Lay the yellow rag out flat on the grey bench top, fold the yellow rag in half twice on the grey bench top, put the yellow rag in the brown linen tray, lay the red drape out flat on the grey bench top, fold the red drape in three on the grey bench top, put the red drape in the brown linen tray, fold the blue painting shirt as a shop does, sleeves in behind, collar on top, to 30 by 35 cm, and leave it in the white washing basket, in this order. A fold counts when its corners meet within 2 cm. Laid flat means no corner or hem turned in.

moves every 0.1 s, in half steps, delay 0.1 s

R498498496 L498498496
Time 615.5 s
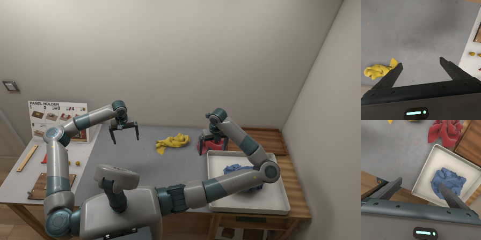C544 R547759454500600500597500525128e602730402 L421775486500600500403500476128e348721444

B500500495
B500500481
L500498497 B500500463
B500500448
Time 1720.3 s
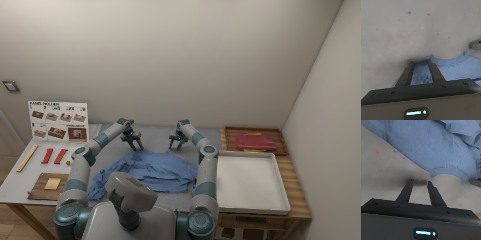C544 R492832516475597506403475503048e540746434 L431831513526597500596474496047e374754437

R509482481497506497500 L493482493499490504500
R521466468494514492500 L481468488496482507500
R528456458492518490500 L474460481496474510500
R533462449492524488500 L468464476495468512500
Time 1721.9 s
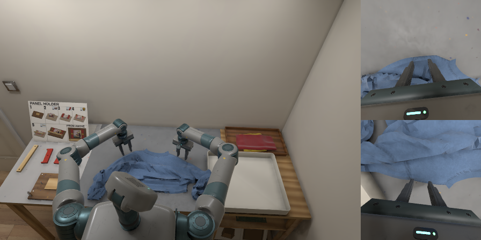C544 R508824491499600501414499550048e564735429 L411824500501600500580499561048e357749433

hold
hold
L500498497500498500500
hold
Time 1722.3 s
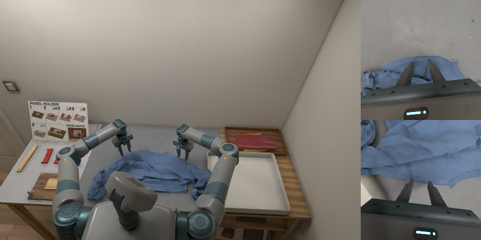C544 R508824490500600500414500552048e564735429 L410824500500600500578500562048e357749433

hold
hold
R501504499 L499504499500502500500
R501510499500502500500 L500510500500504500500
R504520498500504500500 L499520501500508500500
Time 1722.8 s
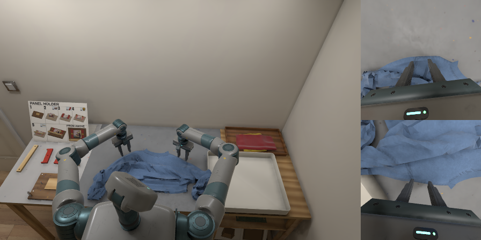C544 R508825490500600500414500552048e564735429 L410825500500600500578500562048e357749433

R506526500500506500500 L499526501500510500500
R507530501501506501500 L499530501500512500500
R509530502501506501500 L497532500500510500500
R507526501501506501500 L497528500500508500500
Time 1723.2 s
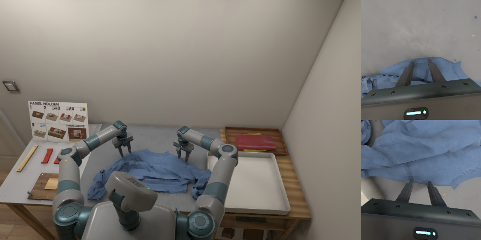C544 R509830491500600500416500554048e563738429 L410830500500600500582500558048e359751433

R506518500 L499520499501506501500
L499510499
R500504497500502500500
R500500497
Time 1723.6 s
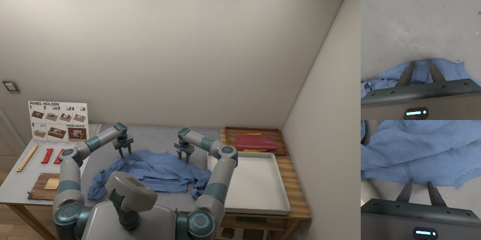C544 R510832491500600500417499556048e563739428 L409833501499600500583501555048e359753433

hold
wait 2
R500502497 L500500497
R500504497 L500504497
R500508497 L500506497
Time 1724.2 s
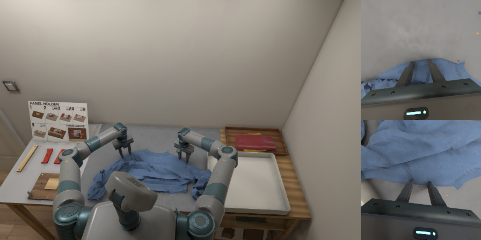C544 R510833491500600500417500556048e563740428 L409833501499600500583500555048e359753432

R501508499 L501508499
R501508499 L501508499
R501510499 L501510499
hold
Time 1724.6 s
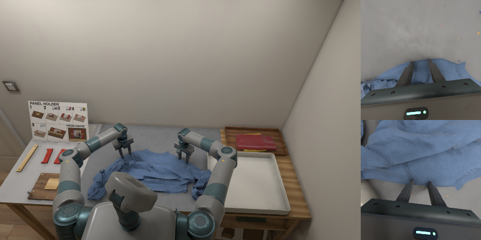C544 R510833491500600500417500556048e563740429 L409833501500600500583500555048e359753432

hold
hold
R501508499500500500500
L500508497
L500506497500500500500
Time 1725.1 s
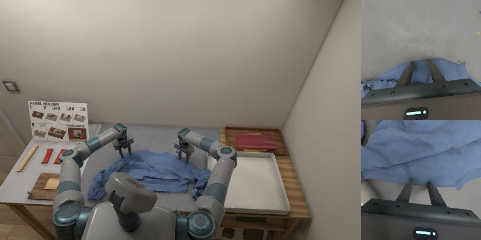C544 R510833491500600500417500556048e562741429 L409833501500600500583500555048e360753433

R501506499
R501506499501500499500
hold
hold
R501506499500500500500
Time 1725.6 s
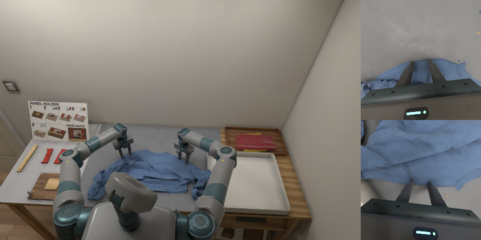C544 R510833491500600500417500556048e562740429 L409833501500600500583500555048e360753432

hold
hold
hold
R501506499500500500490 L501506499500500500490
R501506499500500500490 L501506499500500500490
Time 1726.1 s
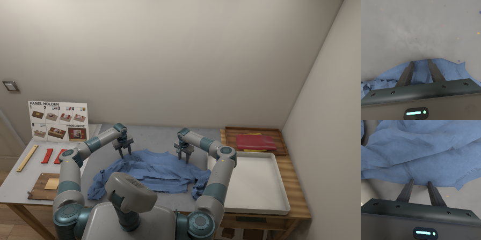C544 R510833491500600499417500556048e562740429 L409833501500600500583500555044e360753432

R501506499501500499490 L500506497500500500496
R500506497501500499496
hold
hold
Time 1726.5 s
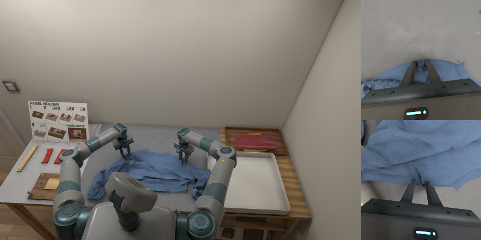C544 R510833491500600500417501556035e562740429 L409833501500600500583500555034e360753432

hold
hold
R503506497500500500490 L500506497500500500487
R503506497500500500490
R503506497500500500496
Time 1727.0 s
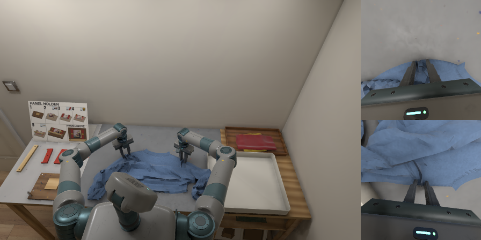C544 R510833491501600500417501556025e562740429 L409833501500600500583500555027e359753432

hold
hold
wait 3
R501508496500500500490 L500508497500500500490
R501506496500500500490 L500508497500500500490
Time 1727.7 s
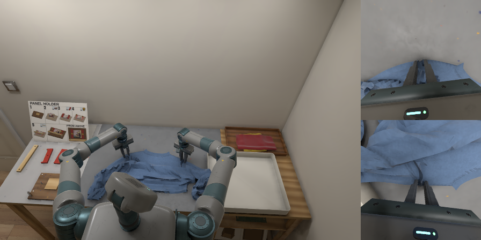C544 R510833491500600500417500556021e562740429 L409833501500600500583500555022e359753432

R503506497500500500490 L500506497500500500497
R503508497500500500497
hold
R500506497 L497508497
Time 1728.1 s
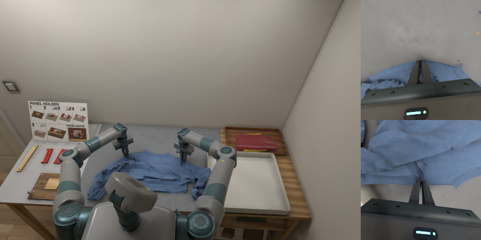C544 R510833491500600500417500556009e562740429 L409833501501600500583499555008e359753432

hold
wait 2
R501506499500500500495 L498508496501500501495
hold
hold
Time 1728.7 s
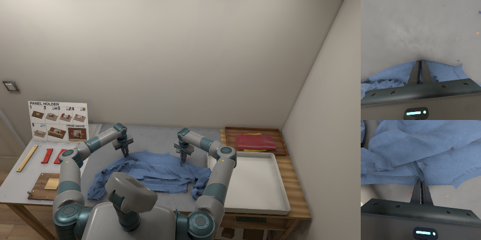C544 R510833491500600499417500556004e562740429 L410833501501600501583499555004e359753432

L497508497499500501500
hold
hold
hold
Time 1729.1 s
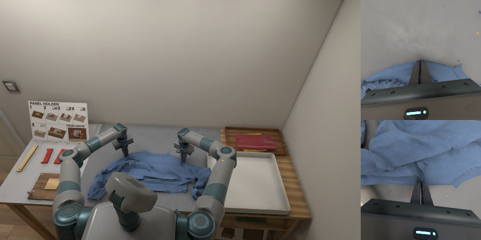C544 R510833491500600499417500556004e562740429 L409833501500600500584500555004e360753432

hold
R500490497503500500500 L498492496503502500500
R497470494504498501500 L498472493504504498500
R495438493509494505500 L498438487508508497500
R495410490512492505500 L498406482510512495500
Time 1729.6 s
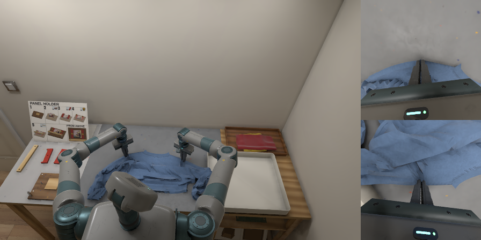C544 R510832491500600501417499555004e563740429 L409832501501600501584499554004e358753432

R492390490515488508500 L498388479511514494500
R490386491516488506500 L498384482512516492500
R488382492516486506500 L496382483515516492500
R490380491516486506500 L498382482517518494500
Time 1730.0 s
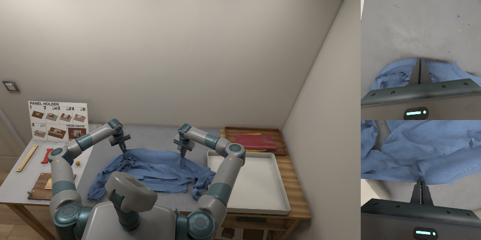C544 R508812490495599511413491549004e572729425 L409812498505599510588491546004e347745429

R490378491519484506500 L496382480517518494500
R488376489519484506500e533440481 L498380479518518495500e471470490
R487378488520484505500 L496380480520518493500e458454481
R488380489520486505500 L498380482521518495500
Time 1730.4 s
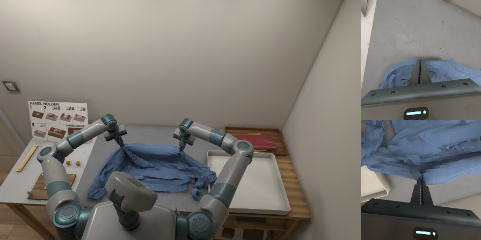C544 R506793489491597521410483540004e579719422 L408793495510598519592484535004e339738425

R488382489521488503500 L496378486521516495500
R491382492520490502500 L495376487521514495500
R490382496521490500500 L494376495521512498500
R489378501521492500500e509444487 L496376499523510499500
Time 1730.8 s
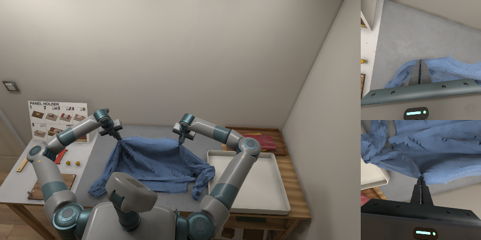C544 R504774488488594531408478531004e583711419 L408774493515594530594477525004e333730422

R489376506521492500500 L496376504523508499500
R490376508523494502500 L496374504523508499500
R491376510524494500500 L493374505523508499500
R491376510525494499500 L489374503524508500500
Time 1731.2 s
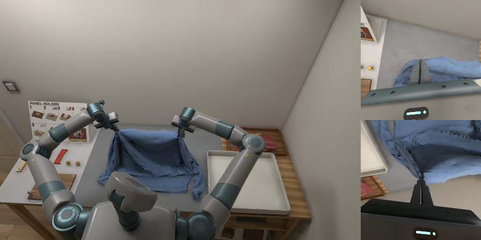C544 R503756489487590541407475526004e584704417 L407756494516590540595475519004e331723420

R488376513524494497500e492444490 L488372508524506500500
R486374512523496499500 L489374509524506500500
R487372515523496499500 L489374515524504500500
R489372515524496500500 L491376516524504500500e503450497
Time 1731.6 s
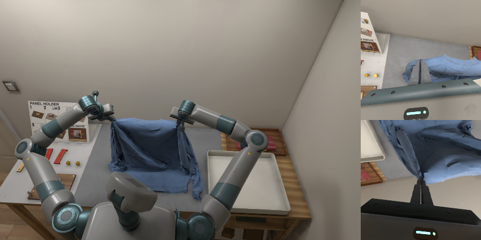C544 R500734492486584553406472519004e583692414 L405734496518584552595472511004e329714419

R492374517525496499500 L494376519524504500500
R494376519523498499500 L495376517523502499500
R497374519523498499500e483450492 L497376516523502499500
R497376519523500499500 L497378516523502499500
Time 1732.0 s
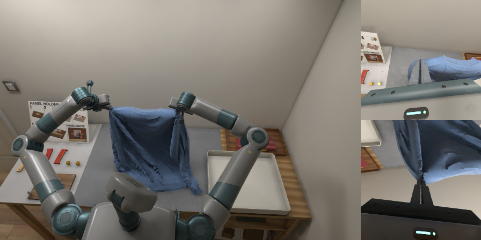C544 R499714495485576563405471513004e581685413 L404714499519576562596471506004e330706418

R498380520523500499500 L497380519521500500500
R500384524521500500500 L498378520521500500500
R501380525520500499500 L498378523521500500500
R503378527520500499500 L500380527520500499500
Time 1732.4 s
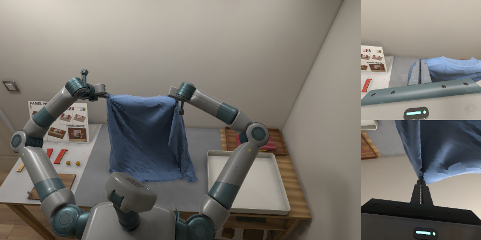C544 R499697498486570570405470510004e579679412 L403697502520570569596471503004e332701419

R499376528520500499500e469454496 L497380530520500499500
R497376530520500499500 L497380530520500499500
R499376534520500499500 L500380530520500499500
R499378537520500499500 L503380532520500499500
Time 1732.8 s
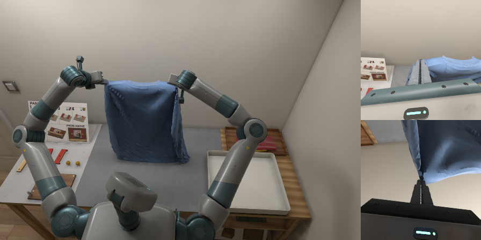C544 R498675505486561578405470507004e573670411 L403676508520561576595470499004e337691420

R499380540518500501500 L505380537520500499500
R496384537518500501500 L506384538517498499500
R499406528516502501500 L504404534514498499500
R499430518 L503428524511498499500
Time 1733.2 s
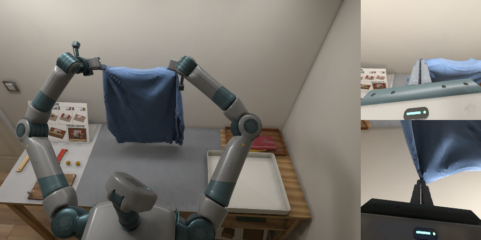C544 R498657511486554583405469504004e566664411 L403658515520554581595469497004e345682422

R502458507 L501458511
R501478501504500501500 L500478503
R501492499503500500500
hold
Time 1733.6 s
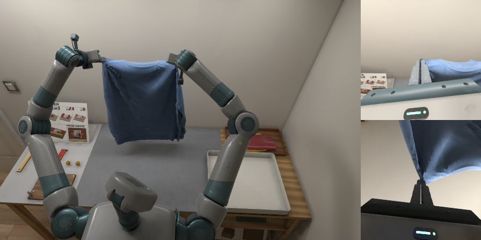C544 R498652512486552584405469504004e564662411 L403653517520552583595469496004e347680423

hold
hold
hold
hold
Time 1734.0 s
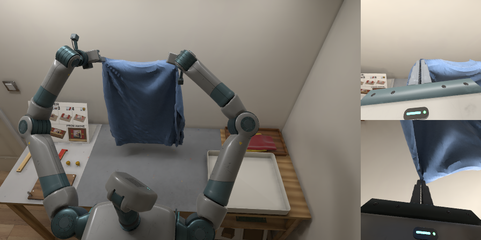C544 R498652513487552585405470504004e564662411 L403653517520552583595469496004e347680423

R503496494 L503496494
hold
R503496494
hold
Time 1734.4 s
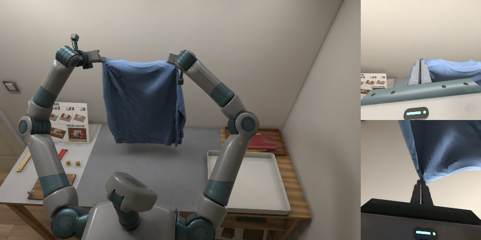C544 R498652513487552585405470504004e564662411 L403653517520552583595469496004e347680423

hold
hold
hold
hold
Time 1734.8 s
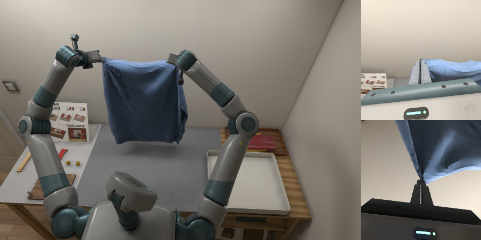C544 R498652512487552585405470504004e564662411 L403653517520552583595469496004e347680423

hold
hold
hold
hold
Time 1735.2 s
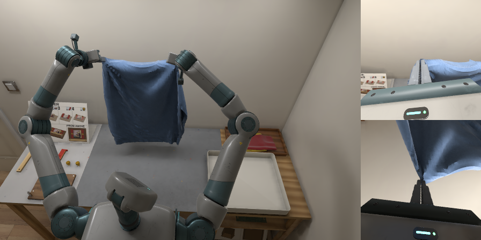C544 R498652512487552585405470504004e564662411 L403653517520552583595469496004e347680423

hold
hold
hold
hold
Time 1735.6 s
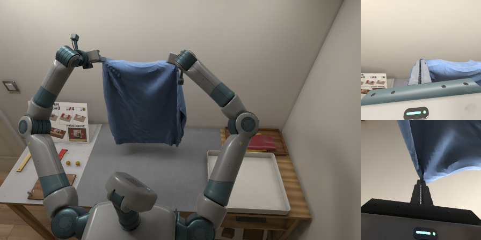C544 R498652512487552585405470504004e564662411 L403653517520552583595469496004e347680423

hold
hold
hold
hold
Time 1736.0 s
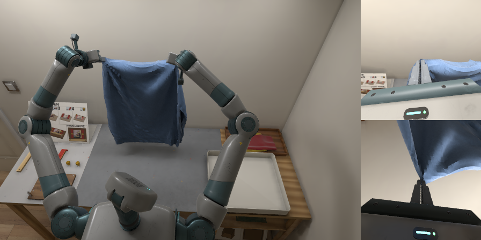C544 R498652512487552585405470504004e564662411 L403653517520552583595469496004e347680423

hold
hold
hold
hold
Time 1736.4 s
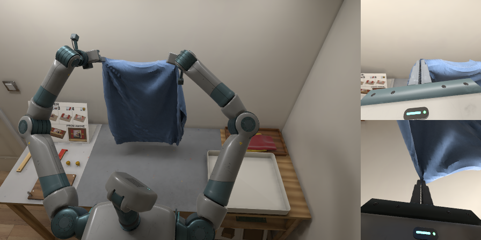C544 R498652512487552585405470504004e564662411 L403653517520552583595469496004e347680423

hold
hold
hold
hold
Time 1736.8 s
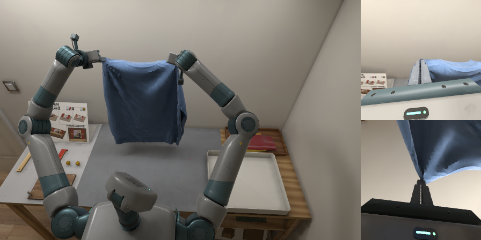C544 R498652512487552585405470504004e564662411 L403653517520552583595469496004e347680423

hold
hold
hold
hold
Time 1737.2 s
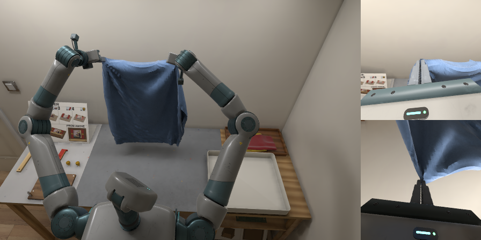C544 R498652512487552585405470504004e564662411 L403653517520552583595469496004e347680423

hold
hold
hold
hold
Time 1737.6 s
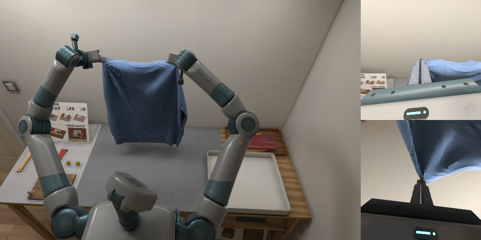C544 R498652512487552585405470504004e564662411 L403653517520552583595469496004e347680423

hold
hold
hold
hold
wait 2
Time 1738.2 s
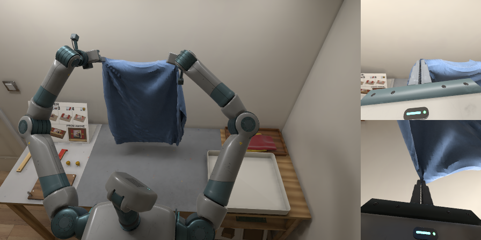C544 R498652512487552585405470504004e564662411 L403653517520552583595469496004e347680423

hold
hold
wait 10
R503498506 L502498504
R505500518 L501498517
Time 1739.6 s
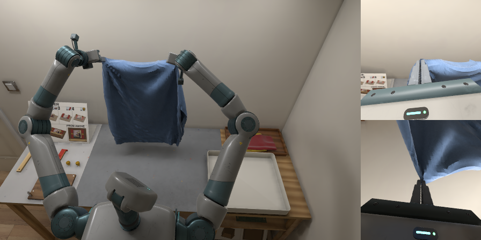C544 R498652513487552585405470504004e564662411 L403653517520552583595469496004e347680423

R507504536503500500500 L503500535503502500500
R508508553504500501500 L502502551506502500500
R509512568506500500500 L503508562
R509512570506498500500 L500510565506500500500
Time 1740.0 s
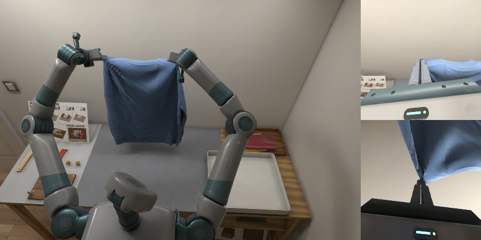C544 R499653519487551585405469503004e562663413 L404653523521551583595469495004e349680424

R509514570507500501500 L500512565506500500500
R509516568507500501500 L500512562507500501500
R507514566507500501500 L503510562508500500500
R507514566506500500500 L506510562
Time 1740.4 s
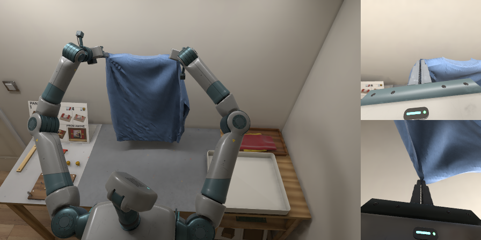C544 R500656533486549586405469502004e557668418 L404656536521549585595470494004e355682428

R506514568506500500500 L506510565506500500500
R508516569507500498500 L505512566506500500500
R506518568508500500500 L505514566507500501500
R507518566 L505516566508498500500
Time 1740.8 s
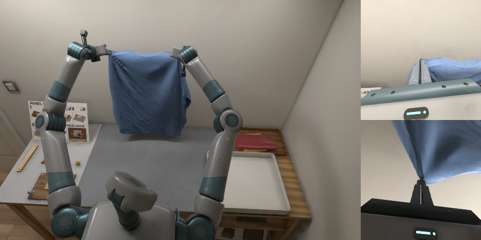C544 R501660545486546587405470501004e550671422 L404658547521547586595469493004e361682431

R505518566507500501500 L505520566
R505520566507500501500 L503524565507498498500
R503524565 L503528562507500501500
R503528559508502500500 L504534558507500501500
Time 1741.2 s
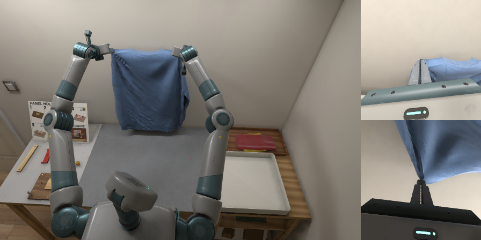C544 R501663555485544589405469500004e544673426 L405662557521544587595469493004e367683434

R504538549 L502540551507500501500
R505544539507502498500 L505546542506500500500
R507542525506500500500 L504542528506500500500
R505534513 L505530515
